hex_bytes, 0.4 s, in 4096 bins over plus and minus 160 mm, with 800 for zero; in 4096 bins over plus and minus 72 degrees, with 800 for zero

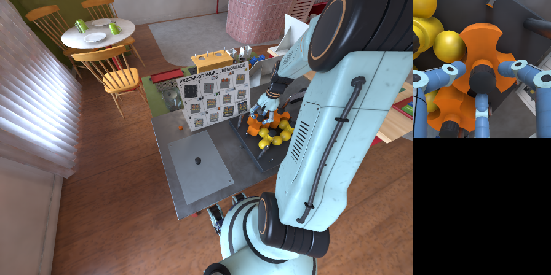R 283 552 473, 0 100 0, -35 0 94, 46, tips 0 -31 146, 27 15 146, -27 15 146. Base. Camera 1489, 0 85 53, 100 0 0

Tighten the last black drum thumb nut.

8008008007FD7FF2E5AC5800800800800800800800800800800800800
